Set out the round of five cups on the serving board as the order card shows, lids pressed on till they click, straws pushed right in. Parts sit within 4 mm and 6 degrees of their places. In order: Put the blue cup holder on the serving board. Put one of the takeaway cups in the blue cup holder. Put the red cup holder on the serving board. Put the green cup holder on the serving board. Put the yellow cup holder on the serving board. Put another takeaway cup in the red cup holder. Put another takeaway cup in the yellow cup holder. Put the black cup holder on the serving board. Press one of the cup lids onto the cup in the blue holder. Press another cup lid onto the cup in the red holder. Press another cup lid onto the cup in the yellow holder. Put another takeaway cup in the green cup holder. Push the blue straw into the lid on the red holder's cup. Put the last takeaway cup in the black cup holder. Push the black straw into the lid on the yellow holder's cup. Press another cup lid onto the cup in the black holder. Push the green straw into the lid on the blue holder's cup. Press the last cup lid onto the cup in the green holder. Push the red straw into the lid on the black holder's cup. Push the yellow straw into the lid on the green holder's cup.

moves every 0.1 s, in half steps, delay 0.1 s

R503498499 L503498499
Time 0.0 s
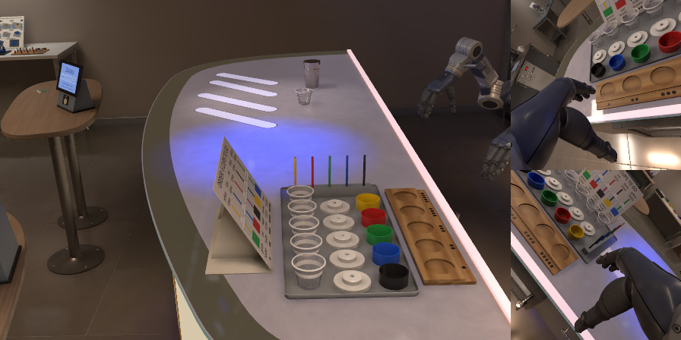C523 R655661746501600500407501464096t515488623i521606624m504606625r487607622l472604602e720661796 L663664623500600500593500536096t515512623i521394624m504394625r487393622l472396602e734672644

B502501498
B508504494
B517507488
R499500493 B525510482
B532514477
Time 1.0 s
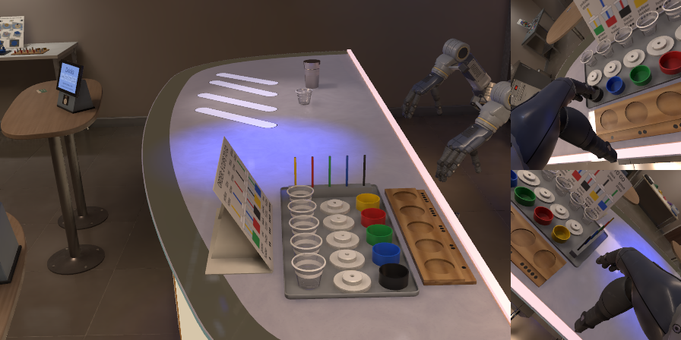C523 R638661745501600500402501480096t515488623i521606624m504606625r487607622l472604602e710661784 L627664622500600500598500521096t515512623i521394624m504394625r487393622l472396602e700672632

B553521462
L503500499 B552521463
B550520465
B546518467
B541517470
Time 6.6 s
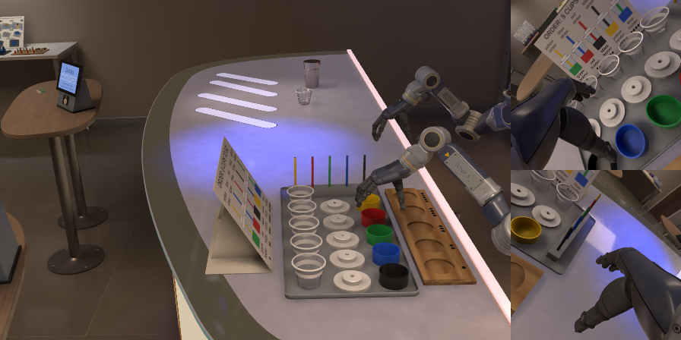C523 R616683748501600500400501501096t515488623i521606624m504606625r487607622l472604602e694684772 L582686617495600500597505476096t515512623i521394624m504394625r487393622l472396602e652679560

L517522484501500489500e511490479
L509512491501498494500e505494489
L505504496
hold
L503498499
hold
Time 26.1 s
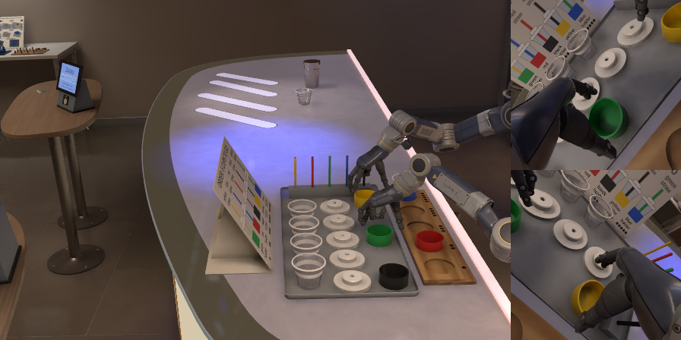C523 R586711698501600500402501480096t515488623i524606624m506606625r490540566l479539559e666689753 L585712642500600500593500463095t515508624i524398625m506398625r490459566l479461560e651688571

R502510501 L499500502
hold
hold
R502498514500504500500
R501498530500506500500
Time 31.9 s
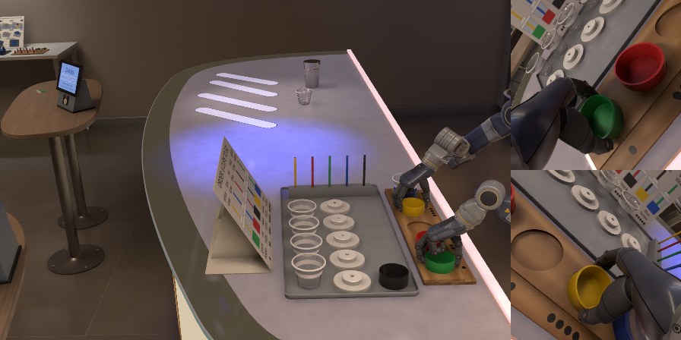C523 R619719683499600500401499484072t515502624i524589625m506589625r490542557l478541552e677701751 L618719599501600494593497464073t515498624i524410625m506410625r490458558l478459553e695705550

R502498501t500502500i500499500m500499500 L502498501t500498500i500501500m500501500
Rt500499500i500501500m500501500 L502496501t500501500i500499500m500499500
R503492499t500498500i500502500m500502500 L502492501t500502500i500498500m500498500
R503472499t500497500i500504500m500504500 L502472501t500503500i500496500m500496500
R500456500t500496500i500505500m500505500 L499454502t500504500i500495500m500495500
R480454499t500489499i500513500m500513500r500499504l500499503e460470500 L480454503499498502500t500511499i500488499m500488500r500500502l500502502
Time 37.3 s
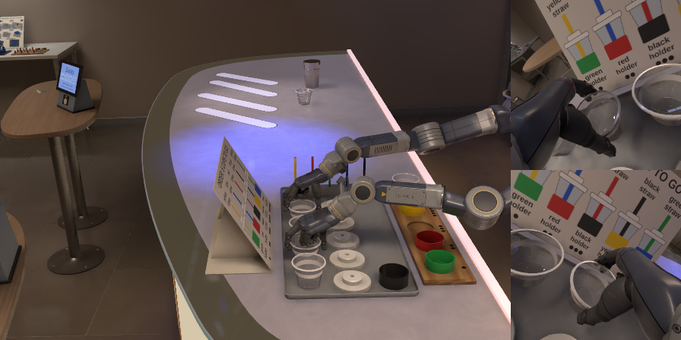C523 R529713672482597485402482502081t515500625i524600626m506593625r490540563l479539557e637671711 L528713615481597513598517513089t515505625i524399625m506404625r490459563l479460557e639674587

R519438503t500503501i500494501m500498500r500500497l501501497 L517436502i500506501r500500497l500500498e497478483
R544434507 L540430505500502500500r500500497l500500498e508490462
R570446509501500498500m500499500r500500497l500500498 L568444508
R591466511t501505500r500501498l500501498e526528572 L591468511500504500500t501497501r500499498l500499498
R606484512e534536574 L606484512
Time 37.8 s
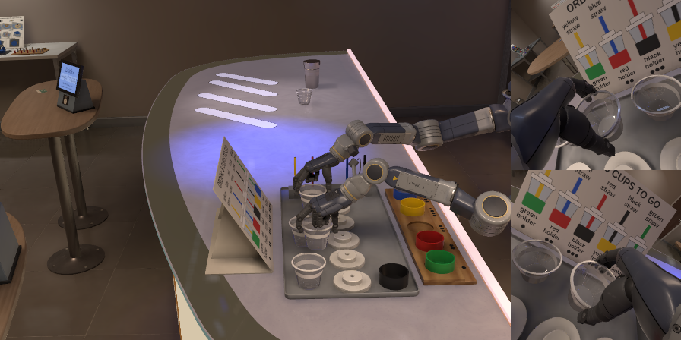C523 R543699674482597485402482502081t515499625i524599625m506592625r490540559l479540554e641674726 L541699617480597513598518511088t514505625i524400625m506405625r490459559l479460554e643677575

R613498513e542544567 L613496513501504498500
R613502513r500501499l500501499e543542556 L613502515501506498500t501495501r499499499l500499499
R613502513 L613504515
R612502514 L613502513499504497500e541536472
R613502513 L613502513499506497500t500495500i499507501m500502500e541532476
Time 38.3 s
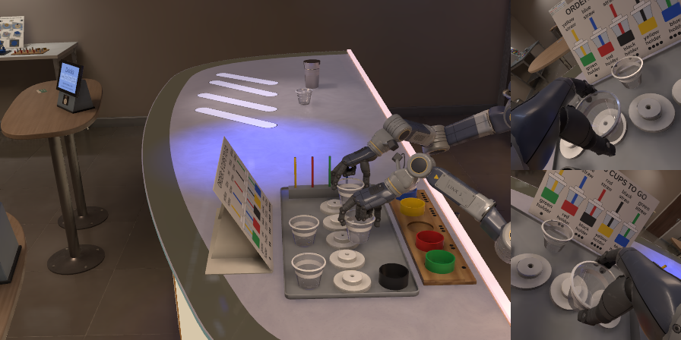C523 R574698678482597485402482503079t515501625i524599626m506592625r490542558l478541552e654687741 L572698620480597514598519508086t515504625i524400625m506405625r490458558l478459553e656689563

R613502513 L613502515e540534482
R613502513 L613502515501504498500e540532487
R611502512 L613502513499506497500t500494501i500507501m500502500e539532490
R611502512 L613502513e537530494
R608502512 L608504512499504497500e533526497
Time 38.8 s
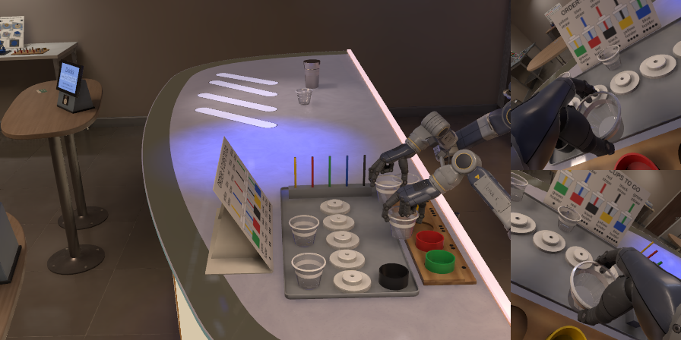C523 R604699681482597485402482503079t515501625i524599626m506592625r490542558l478541552e668696749 L603699624481597515598519504082t514502625i524403625m506408625r490458558l478459553e668699560

R594502510 L593502511501504498500e528520498
R572502508 L573502510501504498500
R540502505 L542502506
hold
R501502498
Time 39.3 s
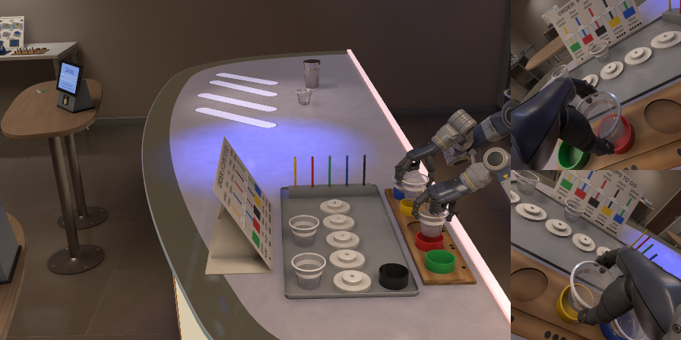C523 R620699683482597485402482503079t515501625i524599626m506592625r490542558l478541552e675700751 L619699626482597516598518502081t514502625i524403625m506408625r490458558l478459553e673703560

Lt501495501i499507501m500501500
hold
hold
hold
R501500498
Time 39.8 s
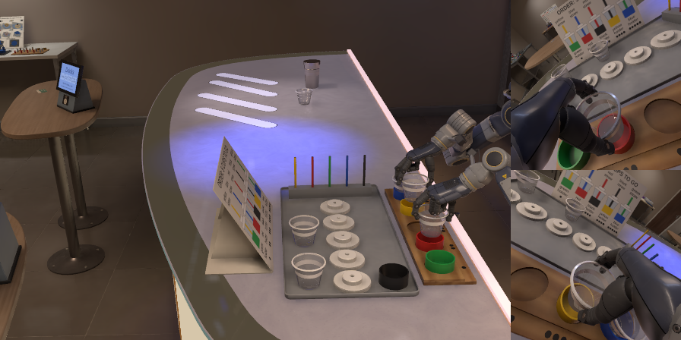C523 R620699683483597485402483502079t515501625i524599626m506592625r490542558l478541552e675700751 L619699626482597516598518502081t514502625i524403625m506409625r490458558l478459553e673703560

hold
hold
hold
R503518499 L503518499
R503538499e537522503 L502536501
R502542501e541522503 L502540501
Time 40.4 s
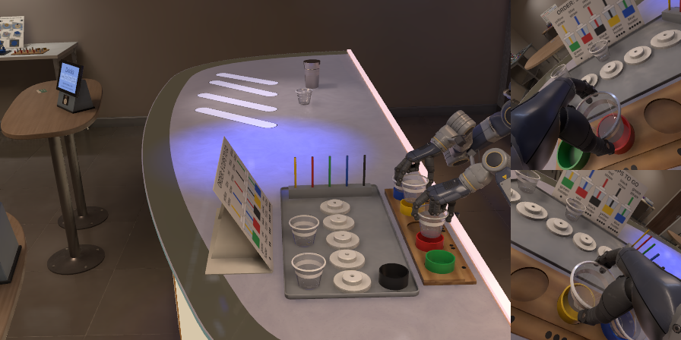C523 R620702683483597485401483502079t515501625i524599626m506592625r490542558l478541552e679702751 L619702626482597516598518502081t514502625i524403625m506409625r490458558l478459553e677705560

R502536501e536520500 L503538499
R502528501e527516500 L501530498
R502522501e520510501 L501520498
L502510501
R503502499
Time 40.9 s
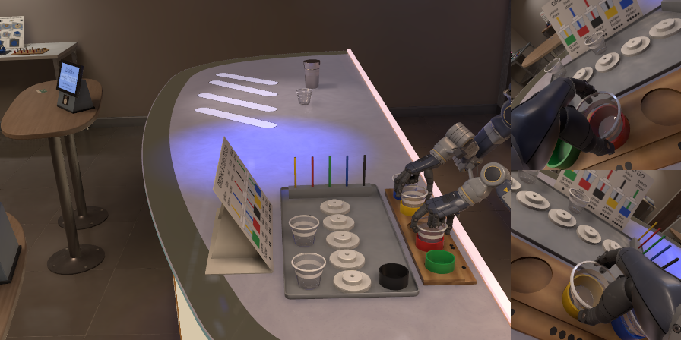C523 R620711683483597485402483502079t515501625i524599626m506591625r490542558l478541552e685706751 L618710626482597516598518502081t514502625i524403625m506409625r490458558l478459553e684709560

hold
L503500499
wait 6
Rt499503501r500501499
hold
hold
hold
hold
R500498500t501504501i500496501 L500498500i499506501
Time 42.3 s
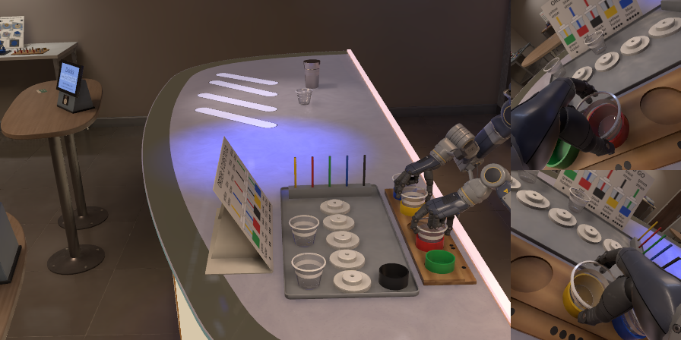C523 R620711683483597485402483502081t514499625i524599626m506591625r490542557l478541552e685706751 L619711626482597516598518502081t515502625i524403625m506409625r490458558l478459553e684709560

R500496500t500502500i500498500 Lt500498500i500503500
Rt500499500i500501500 L503496499t500501500i500499500m500499500
Rt500498500i500502500m500502500 L503496499t500502500i500498500m500498500
Rt500497500i500503500m500504500 Lt500503500i500497500m500496500
R503496499t500497500i500503500m500505500 L502496501t500503500i500497500m500496500
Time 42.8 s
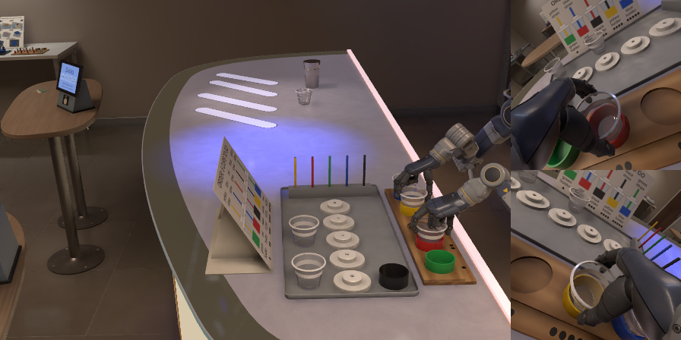C523 R619710683483597485401483502087t514496625i525602625m506594625r490542557l478541552e685706751 L618710626482597516598518502087t514506624i524400625m506407625r490458558l478459553e684709560

R502492501t500492499i499503499m500513500r500500502l500499502 L502492501t501506499i500496500m500487500r500500502l500501502
R502484501t501493498l500498504 L503486499t501506498i499497500r500500504l500501504
R502460501r500498506l500499503 L503462499i499497500r500501504l500500503
R502436501t501499500l500500503 L501436498r500500503l500500502e435462496
R495428502r500499504l500500503 L497432496498500499500r500500502l500500502e431452494
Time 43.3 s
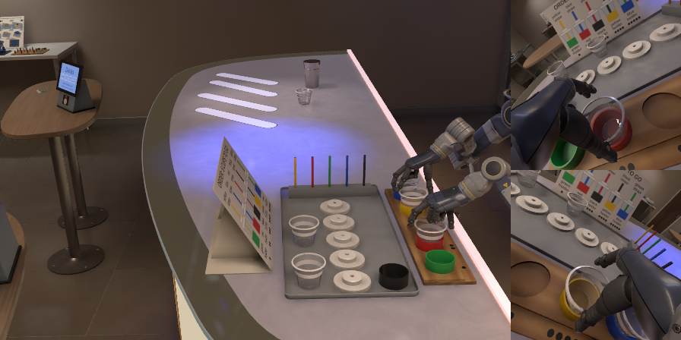C523 R619702683483597485402483502096t515488623i523601626m506606625r490541563l478540556e677702751 L618702626482597516598518502096t515513623i523395625m506394625r490459562l478459556e675704560

R482432504501498498500l500500502 L490440488t501500501r500500502e446456495
R459452510504498497500t500499500r500500502l500500502 L480460474497502496500r500500502l501500501
R436478515505496496500l501500501 L468482461496502494500t499500500
R418508521505496494500e484476505 L457504449495502493500t499500500r500501501l501501501
R404528525508494493500l501499501e487484503 L446524439492504494500r500501501
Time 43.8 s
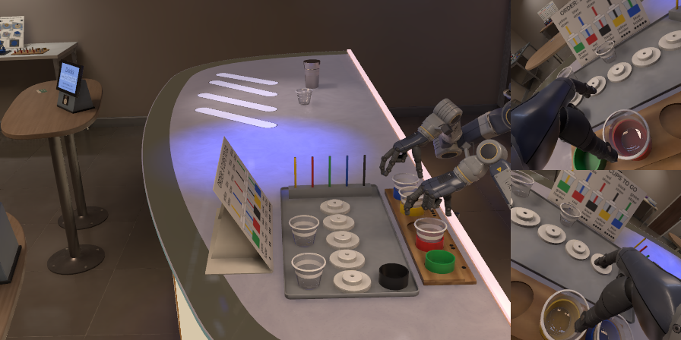C523 R605692687487598488401487499096t515488623i523601626m506606625r490540566l479540559e665691751 L611693617487598512599513500096t515512623i523396625m506394625r490459565l478460558e669697556

R400538528508494493500e486486497 L443536435492504494500
R401542526507496495500e479484492 L443540435493504492500r500501501l500501501
R401542526507496495500e473482486 L445540436493502492500
R400542528507494495500e469480482 L445540436492502494500r500500501
R402542529507494495500e465478476 L445540436492504494500
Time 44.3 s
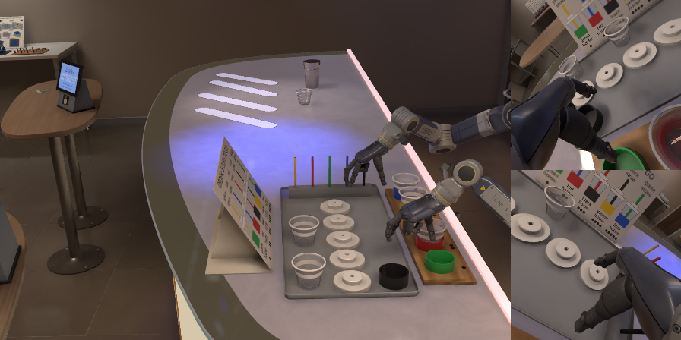C523 R577704694496600494400495493096t515488623i523601626m506606625r490540566l479539560e658686748 L595705599495600505600505495096t515512623i523396625m506394625r490460566l478461560e674696552

R406544526509496496500e462476469 L446538439492504494500
R424544522506496496500e466480469 L455532448493502496500
R444538517505498498500 L468524461495500497500
R472522511 L485510481
L497500496
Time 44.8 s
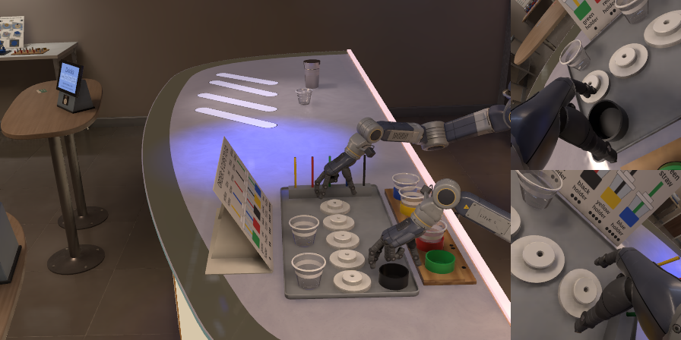C523 R558713699501600499401500490096t515488623i523601626m506606625r490540566l479539560e651681741 L584713586501600500600499493096t515512623i523396625m506394625r490460566l478461560e673694551

hold
hold
hold
hold
R500502500500498500500
L502500501
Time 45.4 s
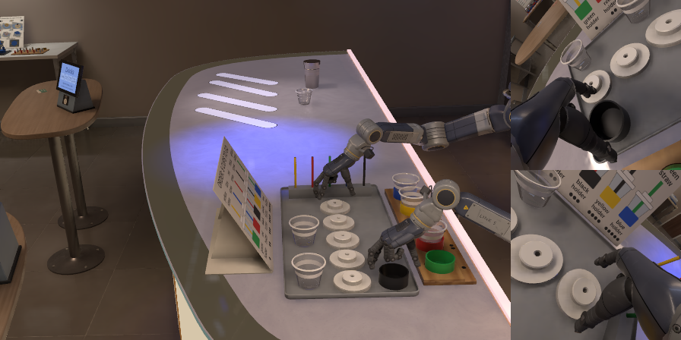C523 R559714699500600500401500490096t515488623i523601626m506606625r490540566l479539560e651681741 L584713586500600500600500493096t515512623i523396625m506394625r490460566l478461560e673694551

hold
L502498501
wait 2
R504516502t500510502i500495500m500492500 L502512501500502500500t500495502i500505501m500505500
R504534502500502500500t500514502i500491500m500488500 L504524502i500505501
R503534504t500513501m500488500 L504528500m500505500
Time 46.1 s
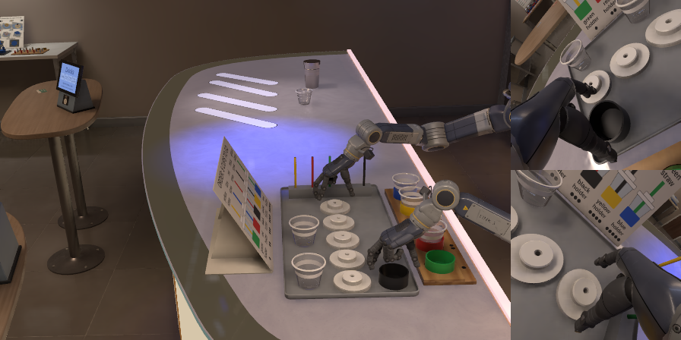C523 R559717699500600500401500489091t515493624i523597627m506601625r490540566l479539560e652683741 L584715587500600500600500493096t515510624i523401626m506397625r490460566l478461560e674695551

R502526501t500508500i501497498m500488500 L502524501t500494500m500505500
R502514501i501494499m500488500 L502518501i501496498m500505500
Ri500490499m500488500 L502512501t500496500i501494498m500505500
Rt500503498i500489500m500488500 L503506499t500495500i501491498m500505500
Rt500508499i500488500m500488500 L503504499t500494500m500505500
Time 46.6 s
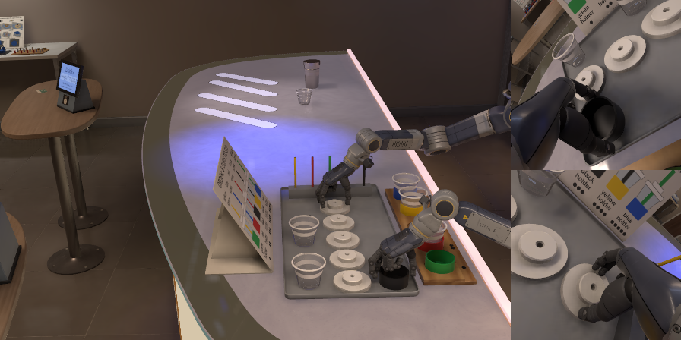C523 R558722699500600500401500490063t515504625i524584625m506582625r490540566l479539560e653685740 L584720587500600500600500492083t515502624i523404627m506405625r490460566l478461560e676698552

R503500499t500511500i500488500m500488500 Lm500505500
Rt500512500i500488500m500495500 Lt500495500m500505500
Rt500499500i500495500m501500500 Lt500499500m500501500
R504496502t500503500i500499500m500497499 Lt500494500i500501500m500502500r500500498l501499499
R504478502t501508499i499498499m500495498r500500497l500500498 Lt500492501i500502501m500503500r500500497l501499497
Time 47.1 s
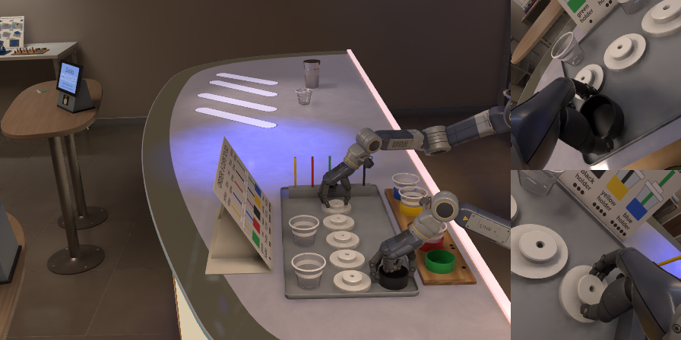C523 R559722699500600500401500490048t515510624i524572626m506573626r490540566l479539560e653685740 L584721587500600500600500493079t515497624i524398626m506408625r490460566l478461560e676698552

R508456502m500496499 L502492501m500504500r500500497
R519444503t501510499i499496499m500495499r500500497l501500497e495478513 L503468504m500505500r500500497l501500497
R530442507t500509500r500500497e501478521 L504442513500502500500t499494500r500500497
R546446510l501500497 L504438536500504500500r500500497l500500498
R560454510r500500497 L504450558498506499500i500501500r500500497l500500498e459470506
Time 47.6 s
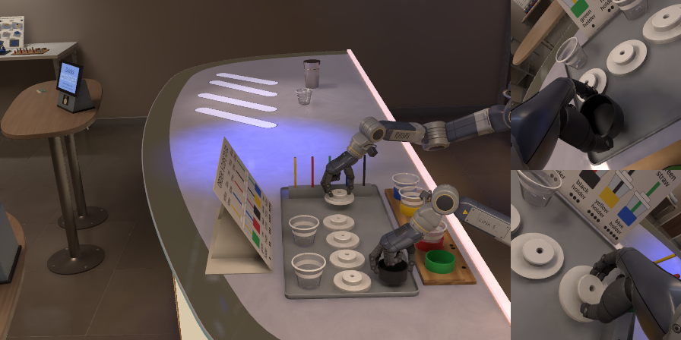C523 R563709700500600500401500490045t515512624i523572625m506571625r490540562l479539556e654681746 L584713589500600500600500492076t515495625i524400626m506408625r490460561l479460555e671693552

R568464512 L506470581500508500500e456478516
R571470514501500498500r499501498l500501498 L506490598500508500500r500499498l500499498e456488529
R574474513 L507502605500510500500e458494539
R576478514 L509506606500510500500e460496543
R577480512r500501499l500501499 L515508602500510500500t500495500r500499499l500499499e462498544
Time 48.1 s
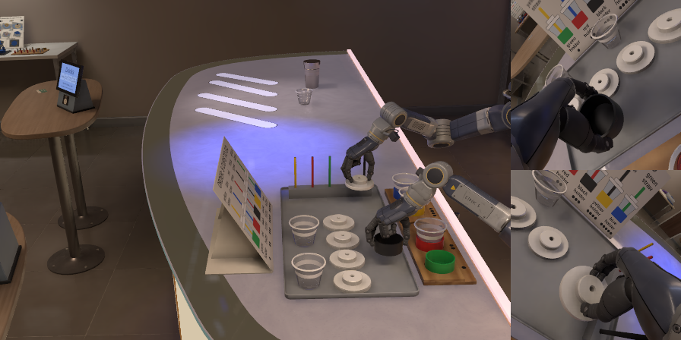C523 R582700704499600500400499490044t515512625i523572625m506571625r490541559l479540553e663684754 L585708613501600500599499484075t515495625i524401626m506408625r490459558l478459553e660690560

R577478512 L523508599502510501500e467500544
R577476512 L537508595502510501500e475504541
R575476511 L548510590500510500500
R575478511 L565510580499510502500
R575482511 L577508569502510501500
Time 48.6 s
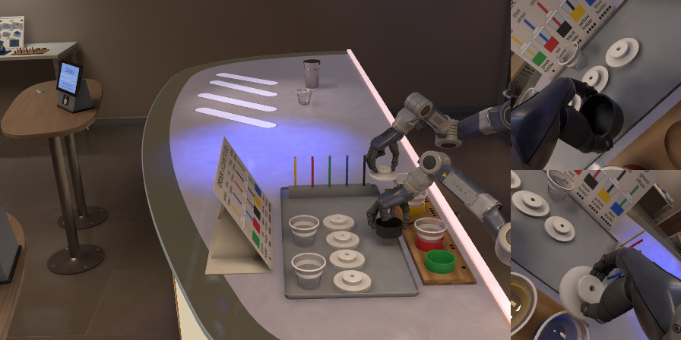C523 R603694707499600500400499490043t515513625i523571625m506571625r490542558l479541552e673687760 L594711640500600499597500474075t515495625i524401626m506408625r490458557l478459552e653692571

R571488510e536506518 L585508557500510500500e501514521
R563496508 L589508545500510500500e502512519
R546510506 L580506532500508500500e504514513
R528518503 L563504521501506498500
R513512502 L535502511501504498500
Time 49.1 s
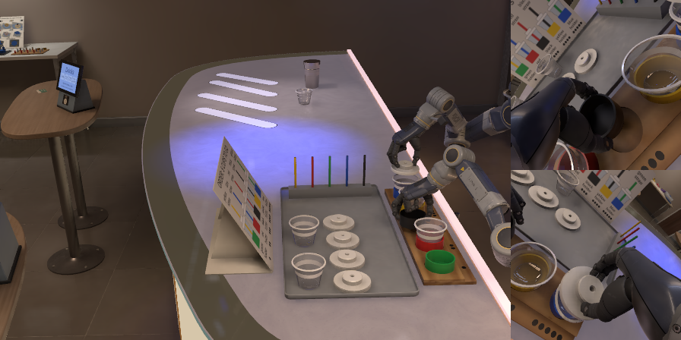C523 R619694710500600500400500490043t515513625i523571625m506570625r490542558l479541552e682691763 L616713654499600500594500466075t515495625i524401626m506408625r490458557l478459552e655696575

hold
R502500496
Rt499507499r500501499
hold
R503498499
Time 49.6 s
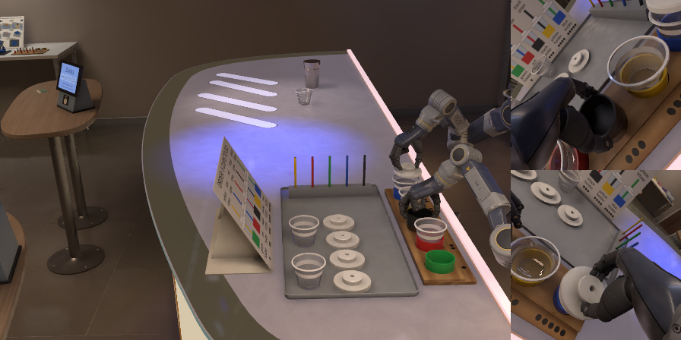C523 R620695710500600500400500490042t515513624i523571625m506570625r490542557l479541552e682691763 L619713655500600500594500465075t515495625i524401626m506408625r490458557l478459552e655696575

L502498496
R503498499 L503498495
hold
L503498499
R503498499
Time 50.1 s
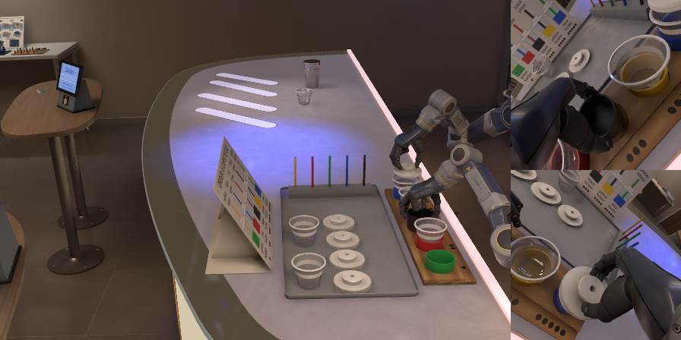C523 R620695710500600500400500490042t515513624i523571625m506570625r490542557l479541552e682691763 L619713654500600500594500465075t515495625i524401626m506408625r490458557l478459552e655696575

hold
R500508500 L503500499
R496526500 L504502497502500501500
R496532500 L504506497
R500526500 L504506497
R503518499 L504504497
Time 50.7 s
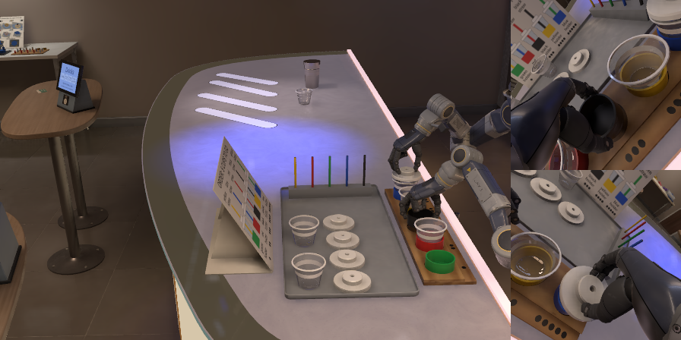C523 R619700711500600500401500490044t514512624i523571625m506571625r490542557l479541552e686696761 L619714654500600501594500465075t515495625i524401626m506408625r490458557l478459552e656697575

R503516499 L503504499
R501518498 L503506499
R504522497 L503506499
R503524499t501509500i501498500m500497500 L503508499
Ri500497500m500496499 L500512500
